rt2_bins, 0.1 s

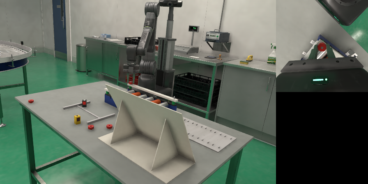R 295 54 117, 0 1 -100, -68 73 0, 29. Base. Camera 1420 1218 569, -68 -66 -31, -71 71 6

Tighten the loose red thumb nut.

0 128 128 128 128 128 128 153 128 128 128
